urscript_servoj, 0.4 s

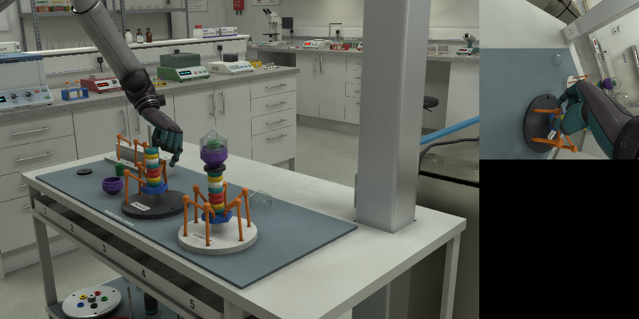R joints 23 63 22 87 100 -60 -73, 541 -195 110, -32 -13 -94, 40 -91 -1, 17, tips 15 25 124, 15 69 126, 7 45 70, -10 42 62, -21 39 56. Torso joints 900. Base. Camera -159 -1251 486, 64 71 -29, 73 -68 -3
servoj([0.4047, 1.1013, 0.3763, 1.5205, 1.7411, -1.0498, -1.2731])
rq_move(210)
set_thumb([0.015, 0.025, 0.124])
set_index([0.015, 0.069, 0.126])
set_middle([0.007, 0.045, 0.070])
set_ring([-0.010, 0.042, 0.062])
set_little([-0.021, 0.039, 0.056])
set_torso([0.900])
set_base([0.000, 0.000, 0.0000])

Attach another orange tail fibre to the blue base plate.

servoj([0.4111, 1.0589, 0.3890, 1.5441, 1.7526, -1.0554, -1.2845])
rq_move(209)
set_thumb([0.015, 0.024, 0.124])
set_middle([0.007, 0.044, 0.073])
set_ring([-0.010, 0.042, 0.065])
set_little([-0.021, 0.039, 0.059])
